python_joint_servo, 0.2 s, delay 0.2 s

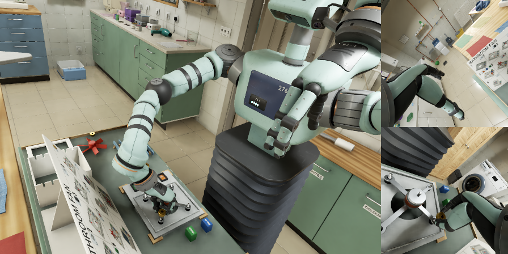R joints 73 23 -76 56 143 -88 -67, 469 -14 921, 0 0 -100, -65 76 0, 7, tips 13 25 104, 13 53 105, 6 37 53. L joints 106 75 -62 90 124 -110 76, 511 268 1368, 0 0 -100, -100 0 0, 81, tips 13 10 103, 18 -89 104, 3 -90 105. Torso joints 335. Base. Camera 797 367 1512, -62 -60 -51, -75 65 14
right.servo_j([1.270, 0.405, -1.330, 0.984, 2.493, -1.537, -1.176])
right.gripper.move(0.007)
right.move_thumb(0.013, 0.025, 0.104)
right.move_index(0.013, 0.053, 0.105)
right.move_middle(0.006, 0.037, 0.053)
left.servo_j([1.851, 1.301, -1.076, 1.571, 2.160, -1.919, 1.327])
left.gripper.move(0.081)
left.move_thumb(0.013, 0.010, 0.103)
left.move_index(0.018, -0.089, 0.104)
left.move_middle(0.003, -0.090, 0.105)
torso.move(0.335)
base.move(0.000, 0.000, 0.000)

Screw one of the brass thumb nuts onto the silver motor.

right.servo_j([1.263, 0.394, -1.329, 0.967, 2.488, -1.537, -1.186])
right.gripper.move(0.000)
right.move_thumb(0.014, 0.037, 0.101)
right.move_index(0.015, 0.041, 0.102)
right.move_middle(0.005, 0.037, 0.053)
